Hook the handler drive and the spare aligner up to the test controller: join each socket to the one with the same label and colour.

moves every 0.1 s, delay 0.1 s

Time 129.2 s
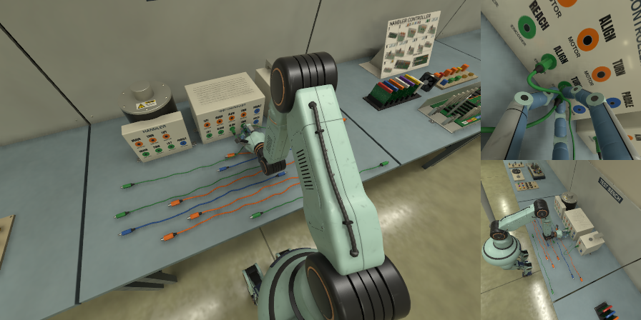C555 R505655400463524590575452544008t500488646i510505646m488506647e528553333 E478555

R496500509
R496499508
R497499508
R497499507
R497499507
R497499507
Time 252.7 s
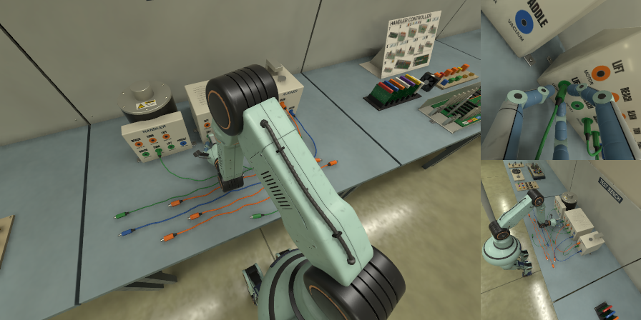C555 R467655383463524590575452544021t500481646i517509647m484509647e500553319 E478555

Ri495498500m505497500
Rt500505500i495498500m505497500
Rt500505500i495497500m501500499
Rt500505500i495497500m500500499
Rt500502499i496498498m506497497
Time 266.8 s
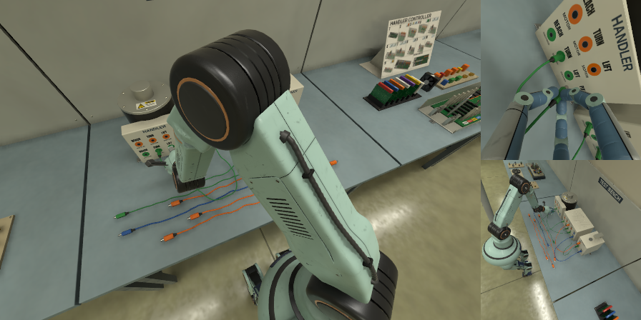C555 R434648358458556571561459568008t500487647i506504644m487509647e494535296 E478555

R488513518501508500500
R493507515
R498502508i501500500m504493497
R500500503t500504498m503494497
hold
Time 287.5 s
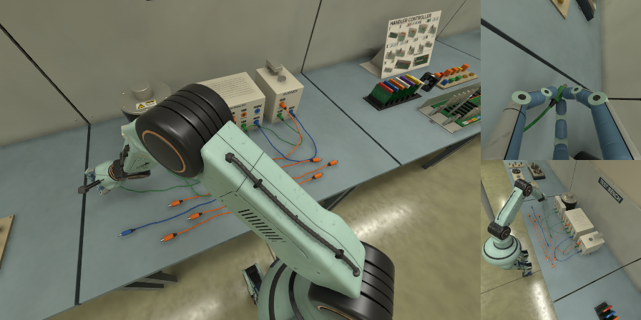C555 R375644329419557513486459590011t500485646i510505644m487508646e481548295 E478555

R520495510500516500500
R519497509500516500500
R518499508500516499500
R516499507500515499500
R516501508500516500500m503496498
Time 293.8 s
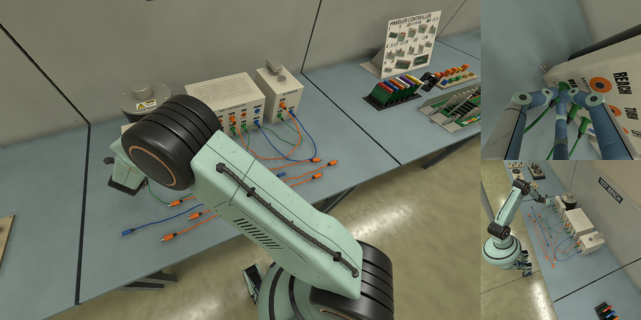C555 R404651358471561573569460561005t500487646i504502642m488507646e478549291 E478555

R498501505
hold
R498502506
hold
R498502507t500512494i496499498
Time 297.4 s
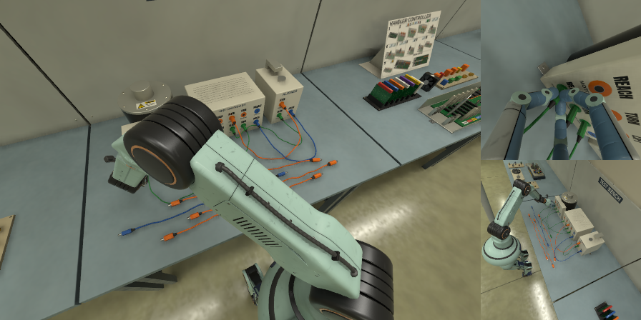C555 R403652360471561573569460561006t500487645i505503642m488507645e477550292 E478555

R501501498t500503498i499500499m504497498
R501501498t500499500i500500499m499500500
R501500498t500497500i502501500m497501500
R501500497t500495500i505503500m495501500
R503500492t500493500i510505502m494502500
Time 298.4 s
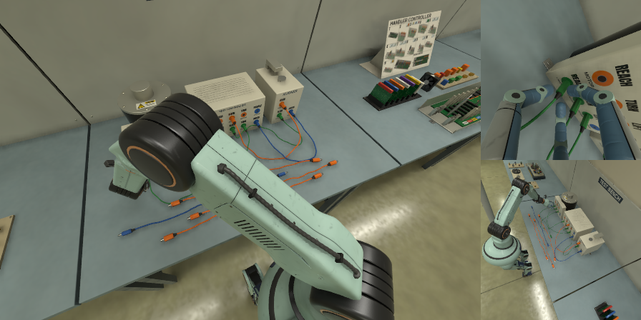C555 R405652355471561573569460561027t500478646i518510646m480511647e478548290 E478555

R501499499
R505493492501501501500
R510487485502502501500
R516481480503504501500
R521479480503507501500
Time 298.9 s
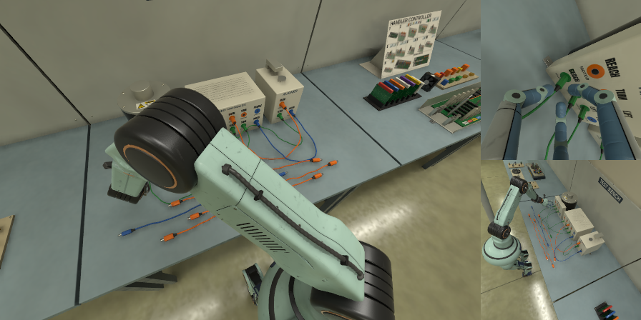C555 R409648351471559575570460559028t500478646i519511647m481511647e479545288 E478555

R524481484502511501500
R527484490501516500500
R530486494500518500500
R533488497500518499500
R536490498500518499500
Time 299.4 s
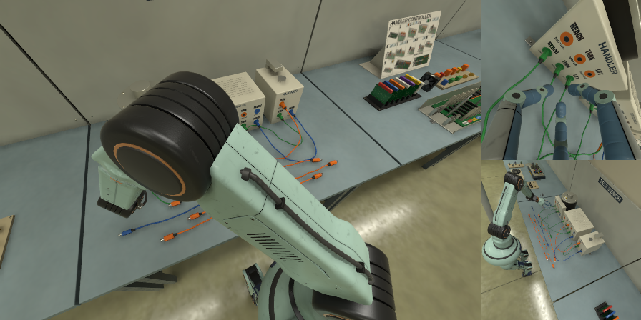C555 R424638345490557581583460538028t500478646i519511647m481511647e484536281 E478555

R538493499500518500500
R539495500500518500500
R538498501500518499500
R536499501500518499500
R534500502500518499500
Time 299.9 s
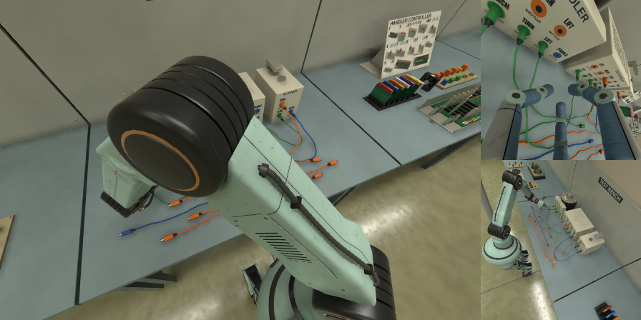C555 R445635344516557581591460510028t500478646i519511647m481511647e488532281 E478555

R535501502500519500500
R534503503500518500500
R534504503500518500500
R535506503500518499500
R534507503499517499500
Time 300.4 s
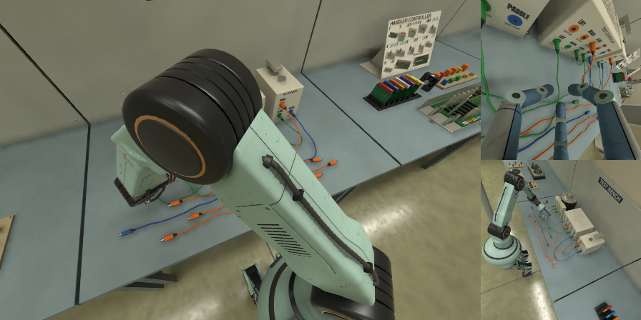C555 R464636345541557571589460480028t500478646i519511647m481511647e490532284 E478555

R534508503499518500500
R534508504500518500500
R535508505500517500500
R535509505500517500500
R535511506500517499500
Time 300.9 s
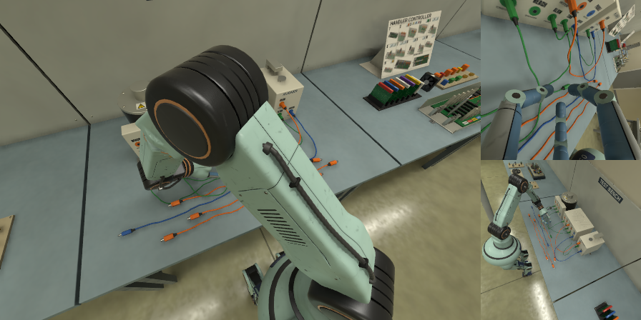C555 R486641347563558552577460450028t500478646i519511647m481511647e492535293 E478555

R535515506500514499500
R534519506500511500500
R534526507500509500500
R532530508500508500500
R525526507500506500500
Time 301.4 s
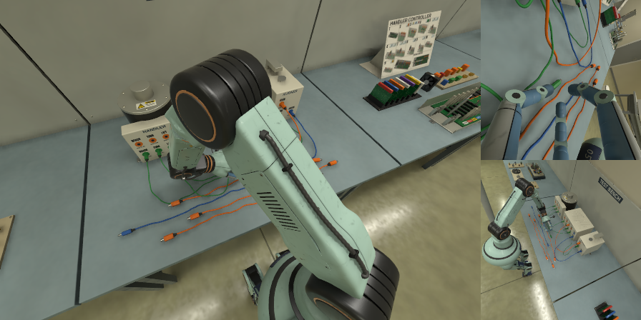C555 R503652350573557538565459436028t500478646i519511647m481511647e493539301 E478555

R517518505500503500500
R508509502500501500500
R502503500
hold
hold
hold
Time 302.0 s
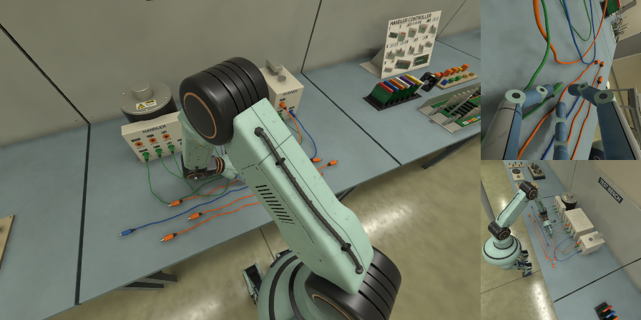C555 R509658352574557535562459433028t500478646i519511647m481511647e494545307 E478555

R502501502499502504500t500502500i497498499m503498499
R504502503497504507500t500506498i492495496m509495496
R506503504496504508500t500502500i496498499m504498499
R506503504497504507500t500506498i492496497m508495497
R506504504497504506500t500498501i504502502m496502502
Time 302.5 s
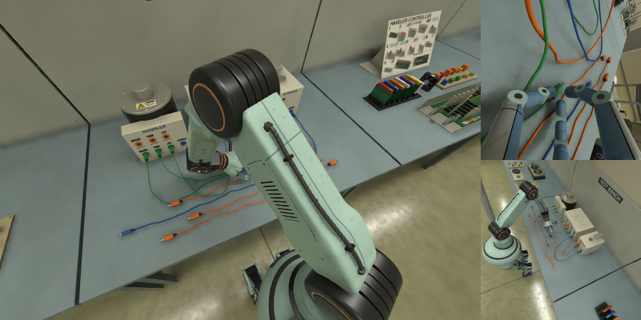C555 R511660353570566528563463431016t500482645i513508644m487508645e498542308 E478555

R504505504498502505500m496502502
R503505503499501503500
R501504501t500498501
R500503500
R499503500
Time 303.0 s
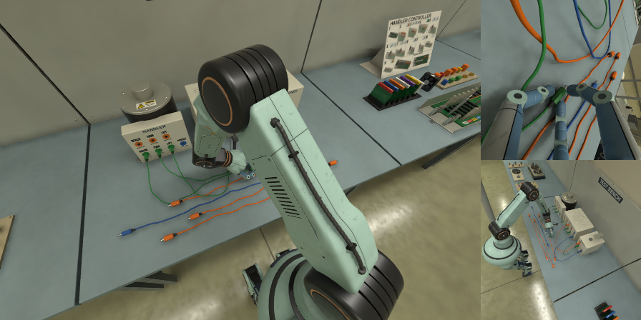C555 R513662354567570525563464431023t500481646i517510646m483510647e500542310 E478555

hold
hold
Rt500498501
Rt500497501
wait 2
Rt500503501i496498501m504497500
R500502499
Rt500504501i496498500m504497500
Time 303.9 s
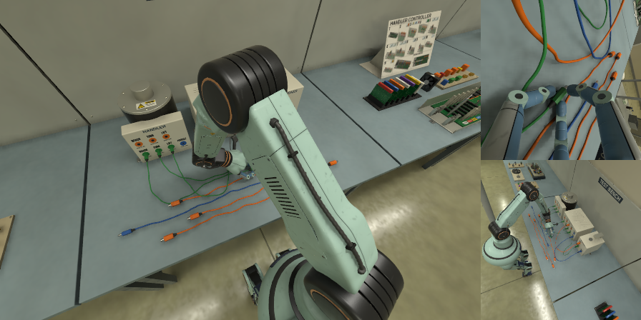C555 R512662354567570525563464431020t500483646i516509647m484510647e500542310 E478555

R501502499t500505500i495497499m505497499
Rt500503499i496498498m504497498
R501502500t500504498i495497498m506496497
R501502500i496498498m506495497
hold
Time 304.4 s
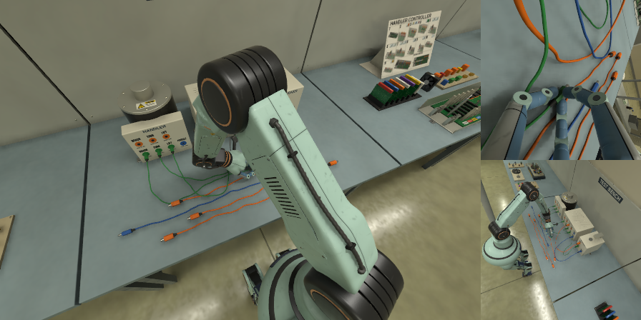C555 R512663354567570525563464431011t500487646i510506645m487509647e500542310 E478555

hold
hold
hold
hold
R500501499501500496500
R500501499502500492500
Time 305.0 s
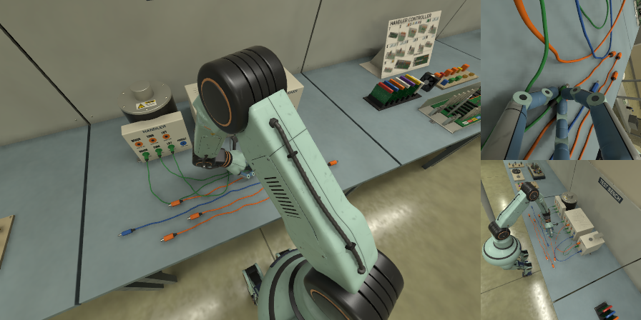C555 R512663354567569525563464431009t500487646i508505644m488509647e499543310 E478555

R499501499503500491500
R499501499503500492500
R500501499502500495500
hold
hold
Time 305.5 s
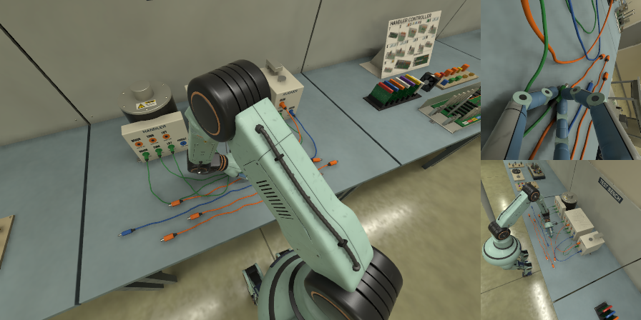C555 R512663354575560528558460429009t500486646i508505644m489509647e495548311 E478555

R500492500i499499500
R501484500t500505498i498499499m505494497
R507475503501497498500t500504499i499500500m504495498
R513469506501494498500
R510470505501492498500
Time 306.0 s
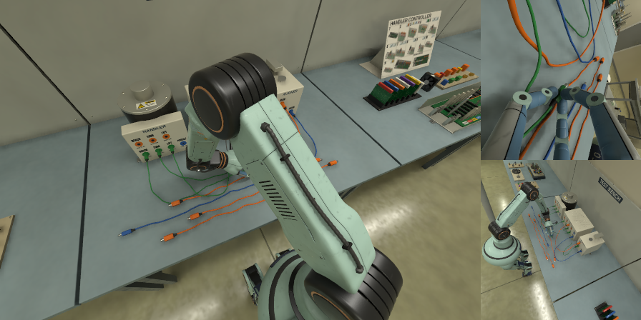C555 R514654355575558530559459431009t500486647i507504644m489509647e499540307 E478555

R504473504501489498500
R498475504500487499500
R495476504500486500500
R494478504500485500500
R493481504500485500500
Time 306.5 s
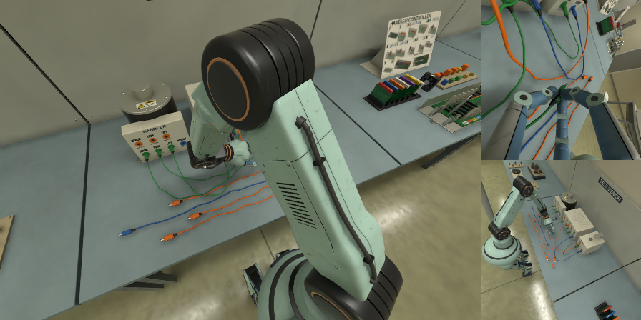C555 R515641357568557545572459444009t500486647i507504644m489509647e505530300 E478555

R492485504500485500500
R492489504500485500500
R493494504500485500500
R492497505501485500500
R490500504501485500500
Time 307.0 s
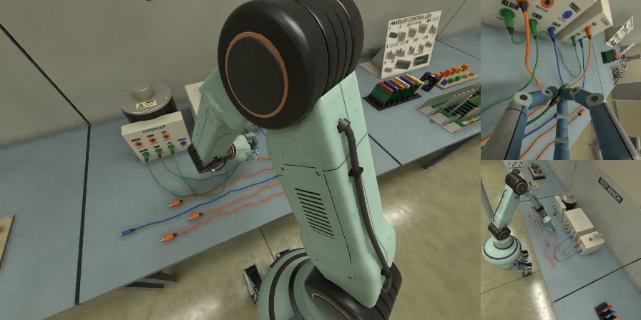C555 R510634360552557563585459467009t500486647i507504644m489509647e511522293 E478555

R489501504500485500500
R488502503500485500500
R488503503500484500500
R487504503500485500500
R487505504500485500500
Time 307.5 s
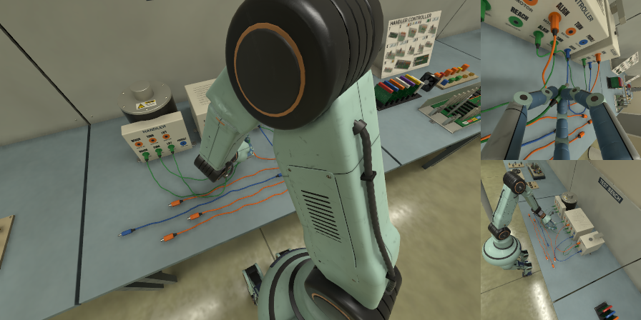C555 R503634363533557576591459492009t500486647i507504644m489509647e513521292 E478555

R486505504500484500500
R487505504500485500500
R487505505500485501500
R488506507500485501500
R488507509500484500500
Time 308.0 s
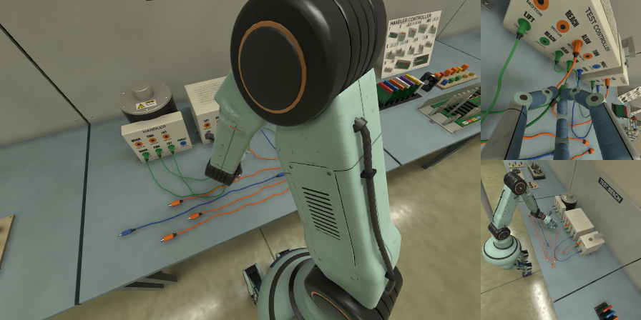C555 R495637365510557582589459517009t500486647i507504644m489509647e514521293 E478555

R489507510499484500500
R490510512498485500500
R490514515497485500500
R489519519496485499500
R490521521496485499500
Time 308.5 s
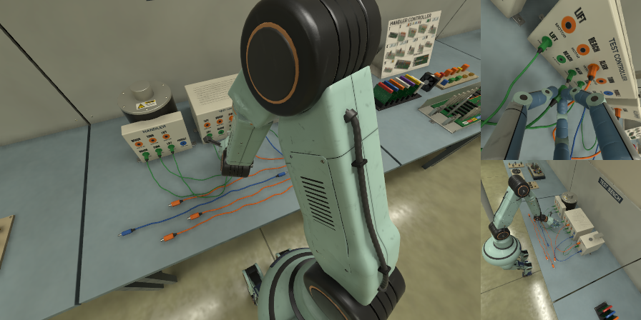C555 R488643371487559580580459543009t500486647i507505644m489509647e516524300 E478555

R490519523496486500500t500505498
R490515524497488500500i499499500m505494497
R492509520498493500500
R494505516499497500500
R497501509t500504498m504495497
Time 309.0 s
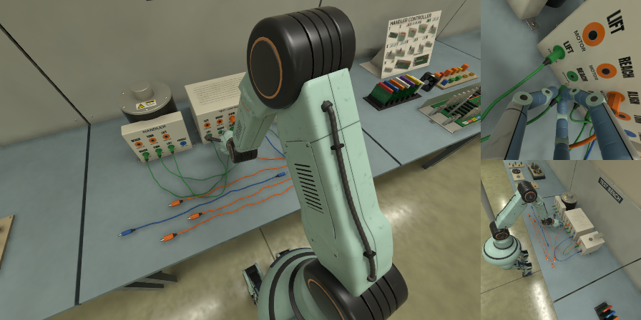C555 R483652383471564571568461562008t500486647i507504645m489509647e517531310 E478555

Ri501500500m503495498
R500500500
hold
hold
hold
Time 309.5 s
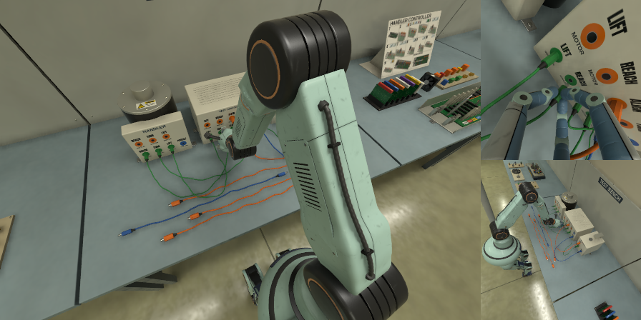C555 R482652385471564571568462563009t500486647i507504645m489509647e517532311 E478555

R499499501
R498498503499500500500
R497498504
R497498504499501499500
hold
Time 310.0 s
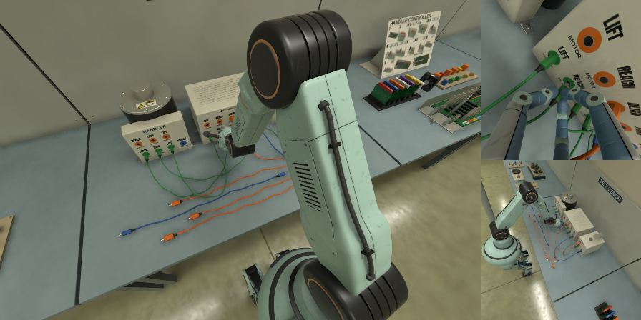C555 R481652386471565570568462563009t500486647i508504645m489509647e517532311 E478555

R499499500500500500500
hold
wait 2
R500501501
hold
hold
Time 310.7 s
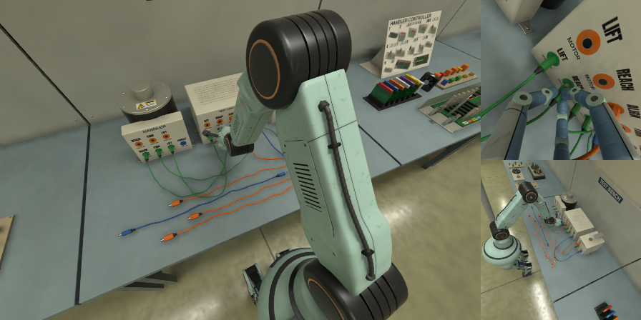C555 R481652387471565570568462563009t500486647i508504645m489509647e517532311 E478555

R500500501
hold
R501501501
R501501502
R500501502
hold
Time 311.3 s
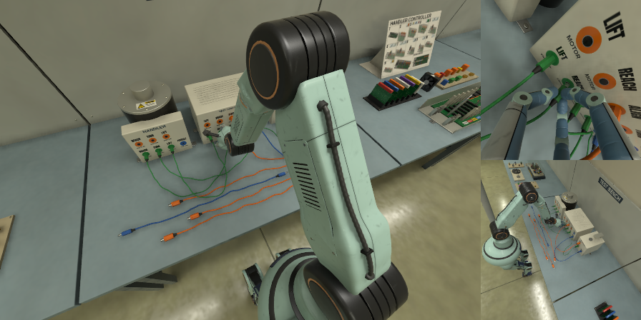C555 R481652387471565570568462563009t500486647i508504645m489509647e517532311 E478555

R499500501
hold
hold
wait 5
R499500501
R499500502
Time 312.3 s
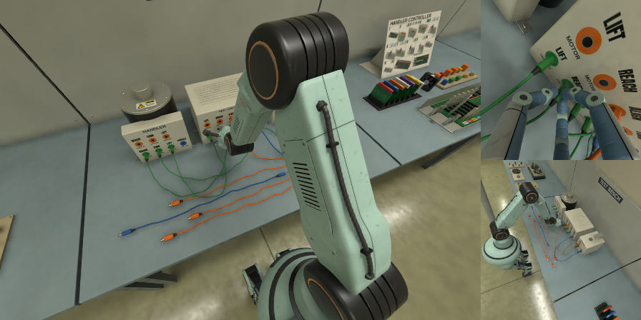C555 R481652388471565570568462563009t500486647i508504645m489509647e517533312 E478555

hold
hold
R500500501502500501500
R500500501504500502500
R499501501504500502500
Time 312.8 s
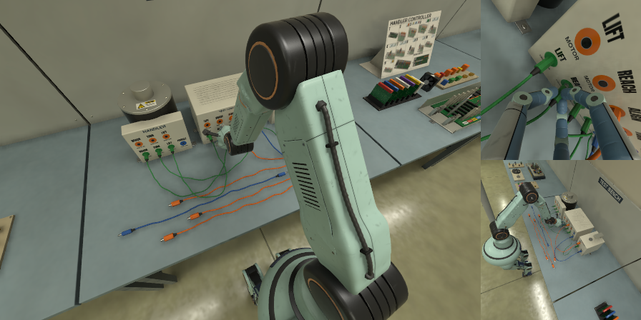C555 R480652388471564571568462562009t500486647i508504645m488509647e517533312 E478555

R499501501504500501500i499500499m505495497
R500501501503500501500t500505498
hold
hold
hold
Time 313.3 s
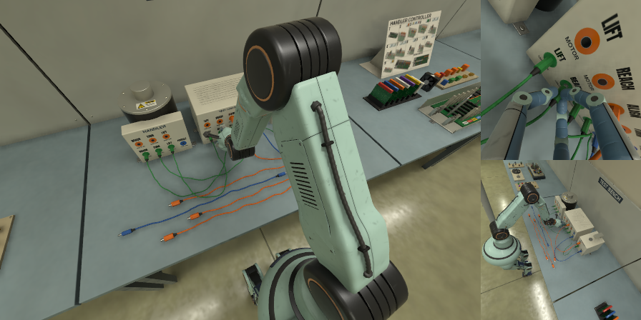C555 R480652388470559574569460560008t500486647i507504644m488509647e516534313 E478555

hold
R499500503t500508496i496498498m509493495
R498500504t500511494i492495495m513491492
hold
Rm513491492
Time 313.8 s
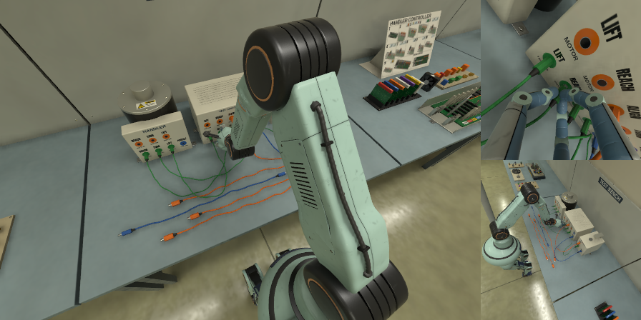C555 R480652389470559574569460560006t500487646i505503643m489509646e516535313 E478555

hold
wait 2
Rt500512495i492495495m515489491
R498500503t500512494i491494494m515489490
R498500504
Rm516489490
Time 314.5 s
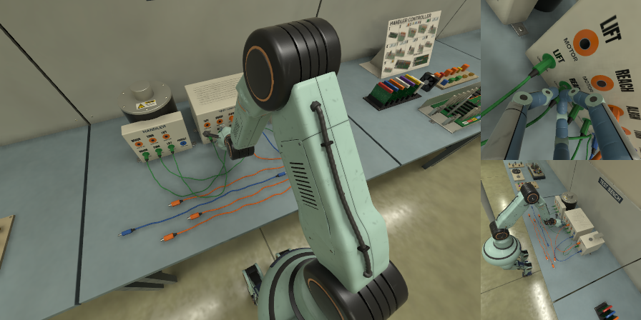C555 R480652389470559574569460560005t500487646i504503643m489509646e516535313 E478555

R498501505
hold
R499501504
R499501504
R498501504
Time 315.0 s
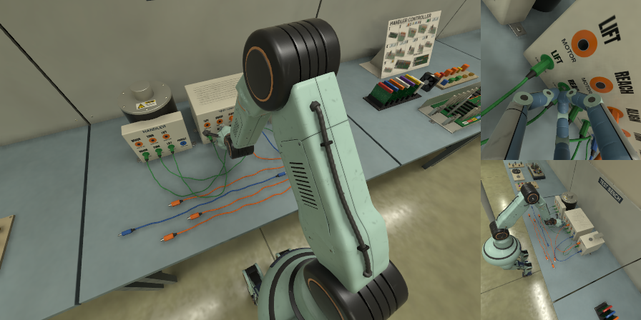C555 R480652390470559575569460560000t500489645i502501641m493509645e516535314 E478555

R497501505
hold
R498501504
R498501504
R498502505
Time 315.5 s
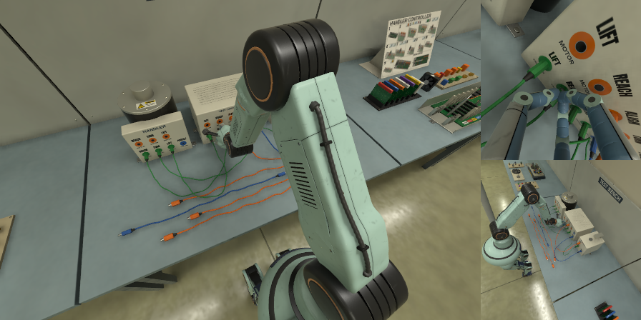C555 R479652391470559575569460560000t500490645i502501641m493509645e516535314 E478555

hold
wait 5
R499500501
R500499499t500507497i496498498m509491494
R501499497t500503499i499499499m503497498
R503500495t500499500i502501500m499501500
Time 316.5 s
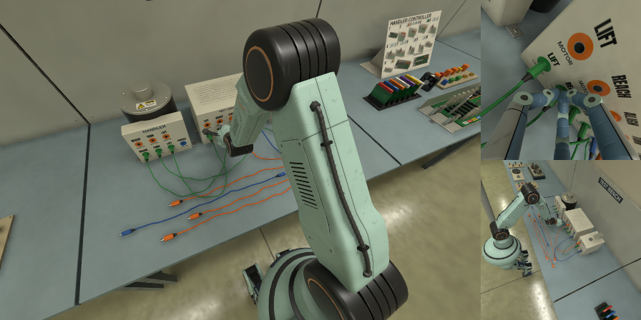C555 R479651391470559575569460560000t500490645i502501641m493509645e516535313 E478555

R503501493t500491501i512507503m490503501
R503501493t500490501i514508504m490503501
R503500494t500491501i513508505m491502501
R503501495501500500500i508505503m495501501
R502504497507500502500i505503502
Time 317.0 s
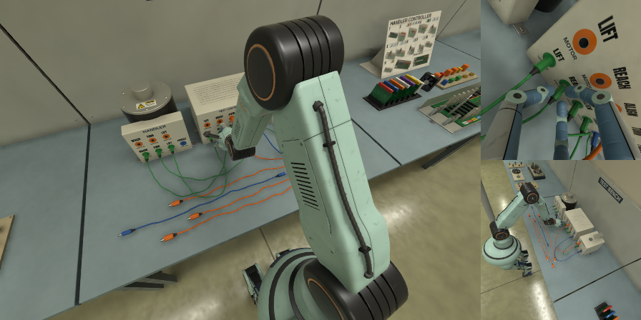C555 R481651388470559575569460560023t500479646i515509645m483511646e516534313 E478555

R500506500513500505500m498500500
R499508501515500506500
R499508500516500506500
R499507500516499507500
R500506501516499506500
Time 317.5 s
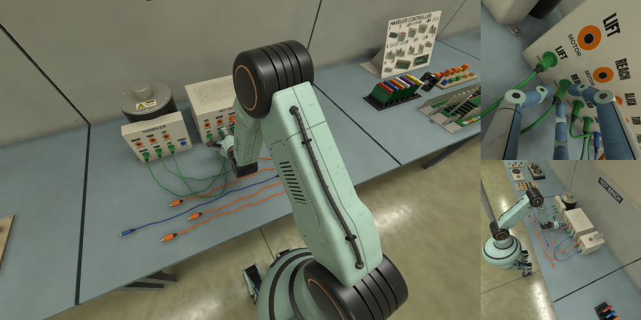C555 R481654388465537586573453550028t500478646i519511646m481511646e512544320 E478555

R500504501510500504500
R500502500504500502500
hold
hold
hold
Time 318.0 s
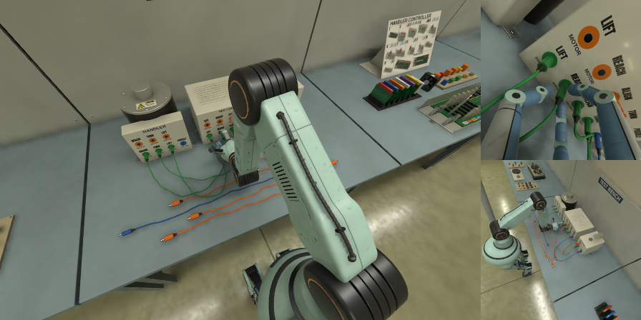C555 R481655388463525590575451544028t500478646i519511646m481511646e509553325 E478555

R499499500t500504500i496498500m504497500
R499499499
Rt500504500i496498500
Rt500504500i496497500m504498500
Rt500504500i496497500m504498500
R500499500t500504500i496497500m504498500
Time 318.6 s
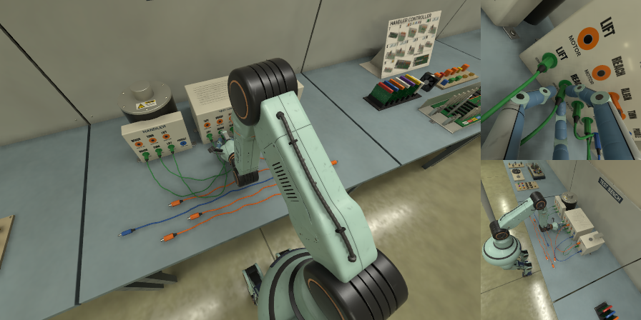C555 R480655388463524590575451544017t500484646i514508647m485508647e509553325 E478555

Rt500504500i495498500m505497500
Rt500501500i495498500m501500500
Rt500502499i497498498m504498498
Rt500505497i493496495m508496495
Rt500504498i495497497m506497497
Ri495498497
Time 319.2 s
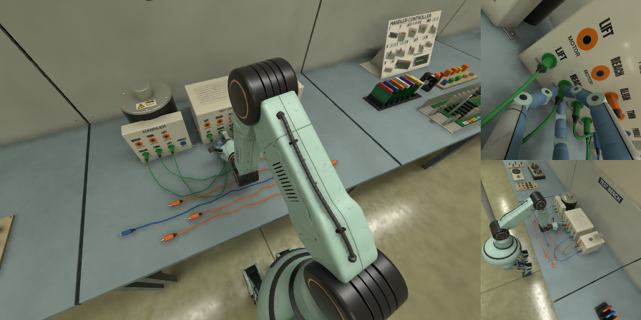C555 R480655388463524590575451544011t500486647i511506647m487507647e509553324 E478555

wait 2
Rt500506497i491496495m509495495
Rt500511494i486492491m515492491
R500500501t500513493i484491490m517490489
R499499502
R499499503
R498500503i484492490m518490489
R498500504t500514492i482491488m520489487
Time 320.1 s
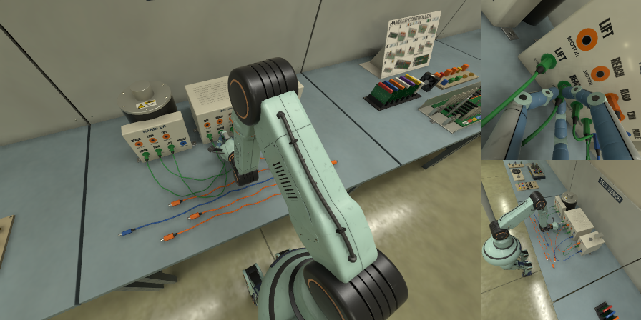C555 R480654388463525590575451544009t500488645i510505645m488506646e509553325 E478555

R498500505t500516491i479489486m522488485
R498500506t500517491i478488485m523487484
R498500506
R498500506
R497500507
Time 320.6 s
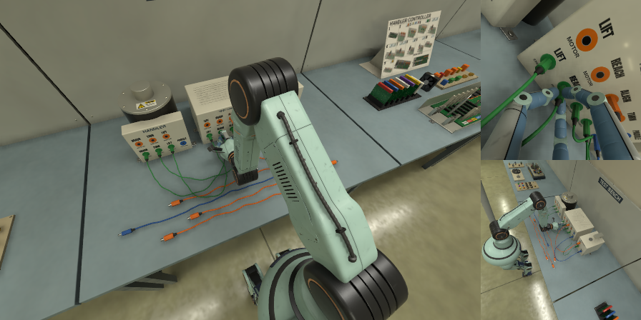C555 R480654389463525590575451544008t500488645i510505645m488506646e509553325 E478555

R497500507
R497500506
R498500506
hold
hold
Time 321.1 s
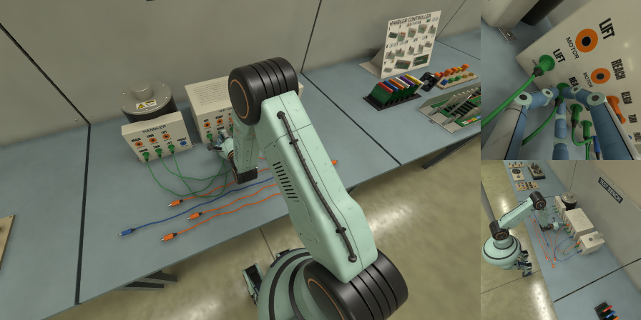C555 R480654390463525590575451545008t500488645i510505645m488506646e509553325 E478555

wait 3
R499500502
R501500499t500513493i483491489m518490489
R501500498t500505498i494497497m506496497
R501500498t500499500i501500500m499500500
R501500498t500497500i502501500m497501500
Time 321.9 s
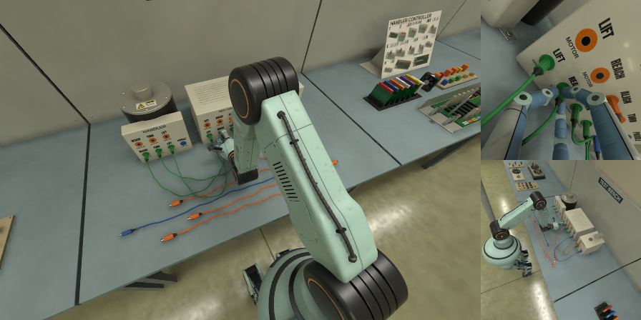C555 R480654389463524590575451544010t500487646i510505646m488507646e509552324 E478555

R502501497t500495499i504502499m496502499
R504501492t500492500i507505500m494504500
R505500489i508506500m495503500
R503499492t500496501i505504501m497502501
hold
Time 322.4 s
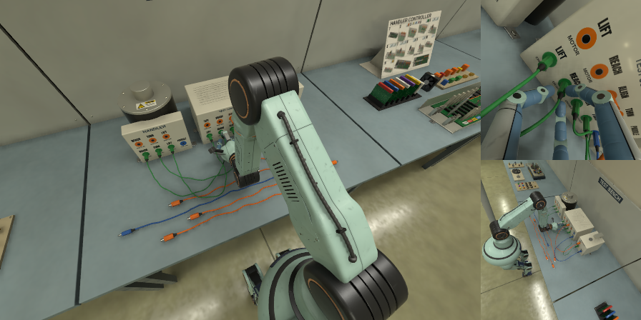C555 R481654386463525590575451544025t500479646i517509646m482510646e509552324 E478555

hold
hold
R501491494497501499500m500501500
R503482488492503497500t500498500i501501500m499501500
R505475483488505495500
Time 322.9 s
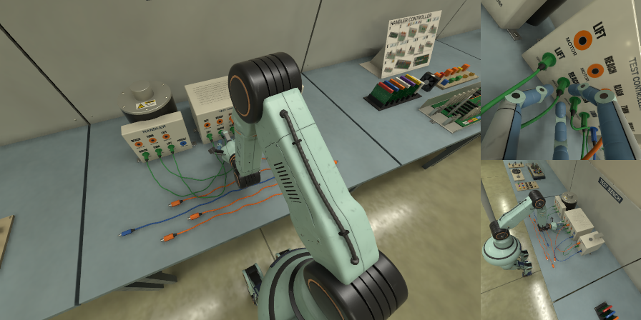C555 R482652383464528589575452545028t500478646i519511646m481511647e510550322 E478555

R507472481487506495500
R508474482488510497500
R508479485491514498500
R509481489493516499500
R511483492494517500500
